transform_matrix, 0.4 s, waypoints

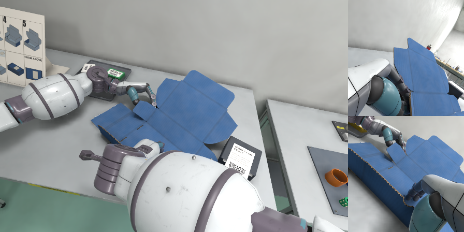R 684 -55 24, -1 -1 -100, 100 1 -1, 107, tips 21 -3 153, 30 118 154, 5 131 154. L 916 64 33, -30 -85 -43, -92 38 -11, 2, tips 21 -45 153, 29 -64 152, 6 -71 154. Base. Camera 453 -208 599, 63 23 -74, 46 -88 13
right matrix: -0.014 1.000 -0.009 0.684 1.000 0.014 -0.009 -0.055 -0.009 -0.009 -1.000 0.024; gripper: 0.107; thumb: 0.021 -0.003 0.153; index: 0.030 0.118 0.154; middle: 0.005 0.131 0.154
left matrix: -0.257 -0.920 -0.296 0.916 -0.359 0.375 -0.854 0.064 0.897 -0.113 -0.427 0.033; gripper: 0.002; thumb: 0.021 -0.045 0.153; index: 0.029 -0.064 0.152; middle: 0.006 -0.071 0.154
base: 0.000 0.000 0.000

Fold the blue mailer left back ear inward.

right matrix: -0.014 0.999 -0.052 0.680 1.000 0.014 -0.004 -0.056 -0.003 -0.052 -0.999 0.015; gripper: 0.097; index: 0.030 0.119 0.154; middle: 0.006 0.110 0.156
left matrix: -0.259 -0.919 -0.298 0.914 -0.361 0.378 -0.853 0.038 0.896 -0.113 -0.429 0.034; gripper: 0.009; thumb: 0.023 -0.045 0.153; index: 0.030 -0.078 0.156; middle: 0.005 -0.072 0.154
base: 0.000 0.000 -0.001
